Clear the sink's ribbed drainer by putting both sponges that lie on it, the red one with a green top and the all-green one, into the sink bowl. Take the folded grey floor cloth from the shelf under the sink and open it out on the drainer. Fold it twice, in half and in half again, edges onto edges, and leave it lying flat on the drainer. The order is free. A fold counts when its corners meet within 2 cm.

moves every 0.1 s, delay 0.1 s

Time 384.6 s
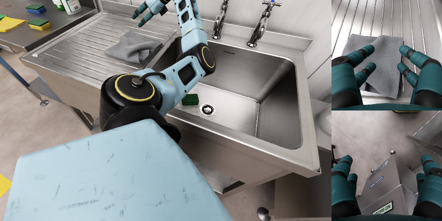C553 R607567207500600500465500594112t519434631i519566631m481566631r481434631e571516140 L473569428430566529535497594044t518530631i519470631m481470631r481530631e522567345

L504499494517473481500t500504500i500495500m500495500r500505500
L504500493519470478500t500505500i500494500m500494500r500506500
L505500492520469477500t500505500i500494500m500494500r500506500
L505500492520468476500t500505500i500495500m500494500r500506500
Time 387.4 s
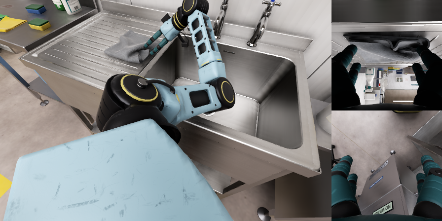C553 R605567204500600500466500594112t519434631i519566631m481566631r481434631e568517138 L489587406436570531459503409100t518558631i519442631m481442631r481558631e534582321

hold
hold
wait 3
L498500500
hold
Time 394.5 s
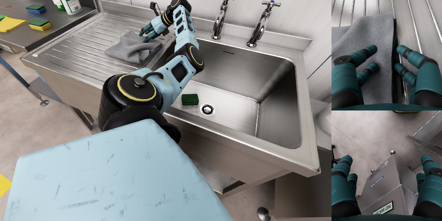C553 R605567205500600500466500594112t519434631i519566631m481566631r481434631e568517138 L475594435428565525549522584031t518524631i519476631m481476631r481523631e514570346

hold
Lr500503501
Lt500494500i500505500m500505500r500496501
L499501499r500495500
L499502499t500494500i500505500m500505500r500494500
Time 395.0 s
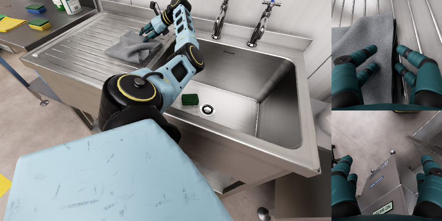C553 R605567204500600500466500594112t519434631i519566631m481566631r481434631e568517138 L475593435428565524549522584027t518521632i519478631m481477631r481522632e514570346

L499502498t500494500i500505500m500506500r500494500
Lt500494500i500505500m500506500r500494500
Lt500494500i500505500m500506500r500494500
L499501499t500494500i500505500m500507500r500494500
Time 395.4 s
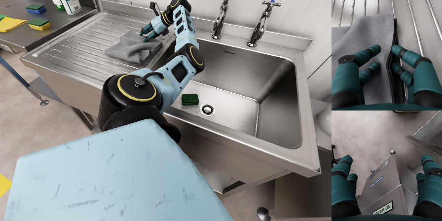C553 R605567204500600500466500594112t519434631i519566631m481566631r481434631e568517138 L475594435428565524549522584013t518514632i519484631m481480632r481515631e514570346

L499501499t500494500i500505500m500508499r500494500
Lt500494500i500505500m500508499r500494500
L499501499t500494500i500505500m500503499r500493500
L499501499t500494500i500505500r500493499
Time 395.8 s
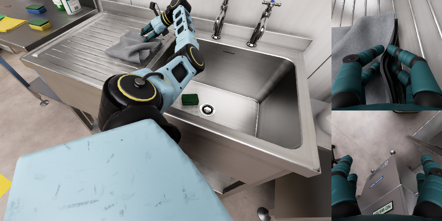C553 R605567204500600500466500594112t519434631i519566631m481566631r481434631e568517138 L475594435428565524549522584000t518506632i519490631m481483633r481511632e514570346

L499501498t500494500i500505500r500492499
Li500506499r500491498
Li500508499
Lt500497498i500509498r500496498
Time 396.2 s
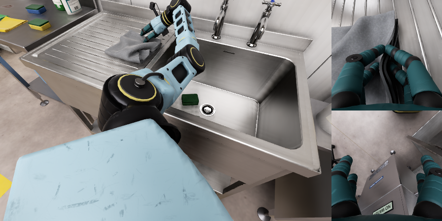C553 R605567204500600500466500594112t519434631i519566631m481566631r481434631e568517138 L475594434428565524549522584000t518503633i519491633m481481632r481507633e515571345

Lt500495497i500506497m500506498r500493497
Lt500490495i500513493m500514495r500486493
Lt500485492i500520489m500521491r500479489
Lt500484491i500523487m500524490r500477487
hold
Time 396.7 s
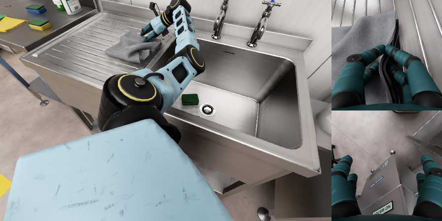C553 R605567204500600500466500594112t519434631i519566631m481566631r481434631e568517138 L475594434428565524549522584000t518502632i519492632m481483632r481504632e515571345

hold
L499496499
L498491497
L496484496
L495478494
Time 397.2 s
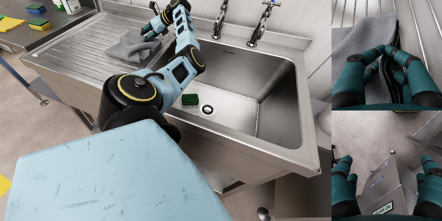C553 R605567205500600500466500594112t519434631i519566631m481566631r481434631e568517137 L475592434428565524549522584000t518502632i519492632m481483632r481504632e515571345

L495477494
L496480494
L497486496
hold
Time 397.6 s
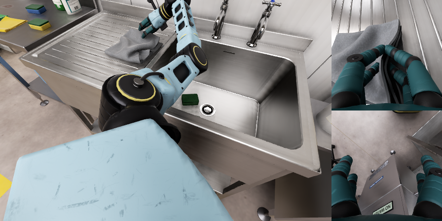C553 R605567204500600500466500594112t519434631i519566631m481566631r481434631e568517137 L473586432429566525549522584000t518502632i519492632m481483632r481504632e517569345

hold
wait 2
L500499500
L501500502
L504501505
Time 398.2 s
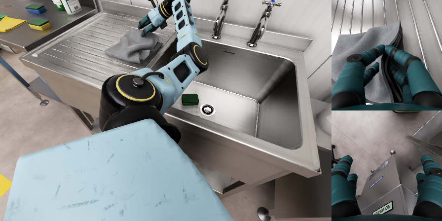C553 R607567207500600500465500594112t519434631i519566631m481566631r481434631e571516140 L473585434428565524548522585000t518502632i519492632m481483632r481504632e517568347

L505503507
L505506506
L504509504
L502511502
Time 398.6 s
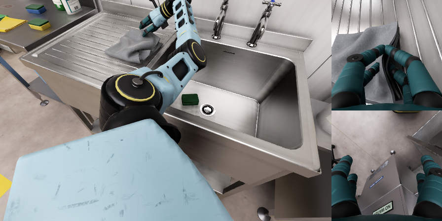C553 R607567207500600500465500594112t519434631i519566631m481566631r481434631e571516140 L475586436428565524548522585000t518502632i519492632m481483632r481504632e516567348

L501512500
L501510499
L501507499
L500504499
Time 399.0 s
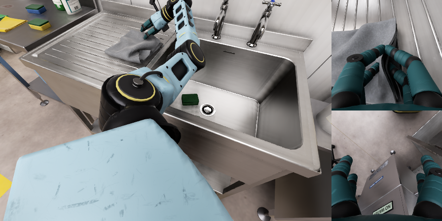C553 R607567207500600500465500594112t519434631i519566631m481566631r481434631e571516140 L476590437428565524548522585000t518502632i519492632m481483632r481504632e515568348

hold
hold
hold
hold
L501500500501501499500
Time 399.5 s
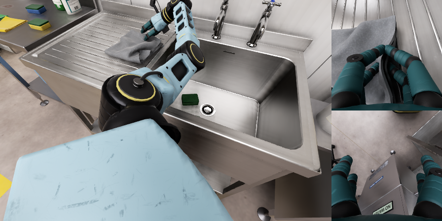C553 R607567207500600500465500594112t519434631i519566631m481566631r481434631e571516140 L476591437428565524548522585000t518502632i519492632m481483632r481504632e515568348

L502502501
hold
hold
hold
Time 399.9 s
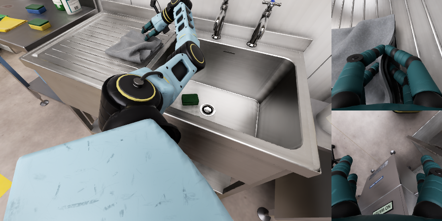C553 R605567204500600500466500594112t519434631i519566631m481566631r481434631e568517137 L476592436429566526550521584000t518502632i519492632m481483632r481504632e514569346

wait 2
Lr500479488
L500498500501500500500t500491494i500517491m500518493r500485491
L500498501502500500500t500500498i500506496m500512497r500497497
L501498501503500500500t500510499i500495498m500504499r500508499
L501498501t500507499i500496499m500506499r500506499
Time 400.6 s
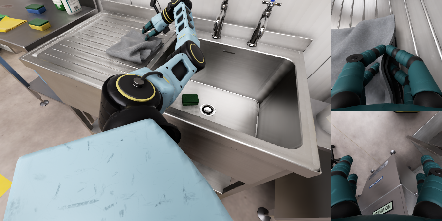C553 R607567207500600500465500594112t519434631i519566631m481566631r481434631e571516140 L476591438429565526549520585000t518506631i519492631m481485632r481508632e515568348

L501498501503500501500t500510500i500492500m500500499r500510499
L501497501503500501500r500508499
L501497501503500501500t500509501i500491501m500492500r500513499
L501497501503500500500i500493500m500492500r500506500
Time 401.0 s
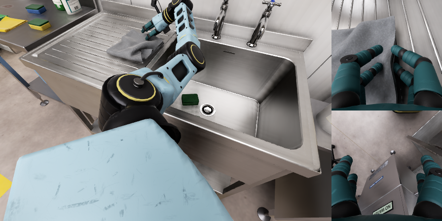C553 R607567207500600500465500594112t519434631i519566631m481566631r481434631e571516140 L477591439428564528549518585016t518517631i519484631m481483631r481519631e516569348

L501496502504500500500m500495500
L502494502505500500500t500505500i500494500m500495500r500502501
L502491501506500500500r500502500
L502489500506501500500
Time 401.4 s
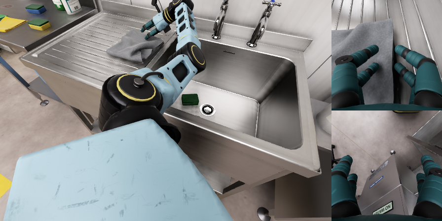C553 R607567207500600500465500594112t519434631i519566631m481566631r481434631e571516140 L478589440428563531549514586030t518523632i519477631m481476631r481523631e516569347

L501484497
L500478494502500500500t500504500i500496500m500496500r500504500
L501475491497500500500
L502476489492499499500
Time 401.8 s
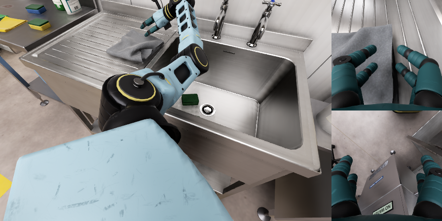C553 R607567207500600500465500594112t519434631i519566631m481566631r481434631e571516140 L478584439429562533549511586037t518527632i519474631m481473631r481526631e518568346

L502481489491499499500
L501486491492499499500
L501491494495499499500
hold
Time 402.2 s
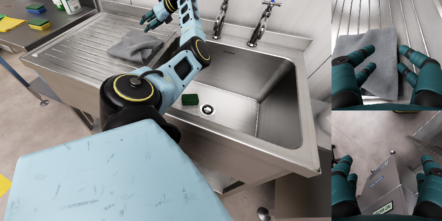C553 R605567204500600500466500594112t519434631i519566631m481566631r481434631e568517137 L479579434429565527550518585039t518528632i519472631m481472631r481528631e518564345

hold
hold
hold
L499503501499502501500t500497499i500504499m500504499r500496499
L499508504498503502500t500492498i500511498m500511498r500490498
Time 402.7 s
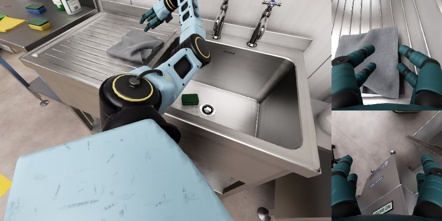C553 R607567207500600500465500594112t519434631i519566631m481566631r481434631e571516140 L479579436429566526549519585038t518527631i519473631m481472631r481527631e518563348

L498516509497506504500t500496499i500505499m500505499r500496499
L497522512497508505500t500501501i500498501m500499501r500501501
L498525511497508504500t500503501m500496501
L498525508498506503500r500503501
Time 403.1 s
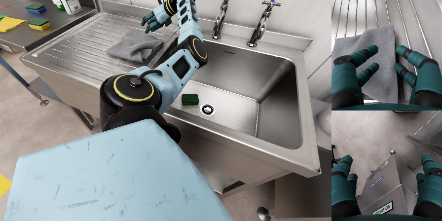C553 R607567207500600500465500594112t519434631i519566631m481566631r481434631e571516140 L479585439428563528553525581032t518525631i519476631m481476631r481524631e516565349

L499520504
L499515501
hold
hold
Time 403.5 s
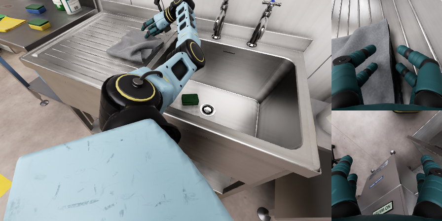C553 R607567207500600500465500594112t519434631i519566631m481566631r481434631e571516140 L478591441428562530555526579034t518525631i519474631m481475631r481525631e515567349

L499500499500500500500
hold
hold
hold
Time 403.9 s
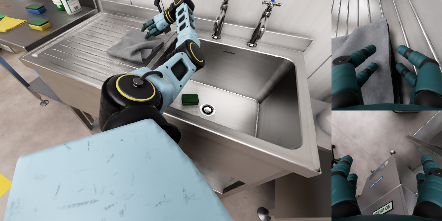C553 R607567207500600500465500594112t519434631i519566631m481566631r481434631e571516140 L478591441428562530555526579034t518525631i519474631m481475631r481525631e515567349

hold
L500499498
L500500498
L500502498
L499504498
L499505498
L499506498
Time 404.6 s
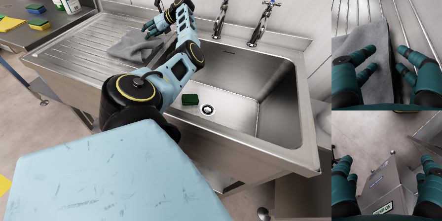C553 R607567207500600500465500594112t519434631i519566631m481566631r481434631e571516140 L478592441428562530555526579034t518525631i519474631m481475631r481525631e515568348

L499506499
L500506499
L499499499
hold
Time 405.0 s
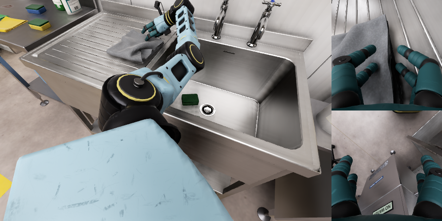C553 R605567204500600500466500594112t519434631i519566631m481566631r481434631e568517137 L478594439428562531556526579034t518525631i519474631m481475631r481525631e514569346

Lm500499500
Lr500502501
hold
hold
